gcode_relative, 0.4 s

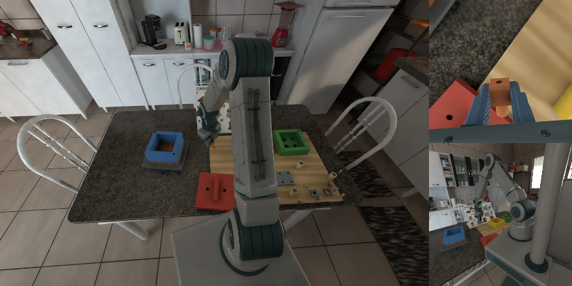R 529 -34 158, 0 0 -100, 42 -91 0, 23. Base. Camera -4 125 838, 60 -21 -77, -32 -95 0

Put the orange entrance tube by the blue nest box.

G91 G1 X42.5 Y82.5 Z17.4 A-0.1 B0.1 C8.3 S0.0
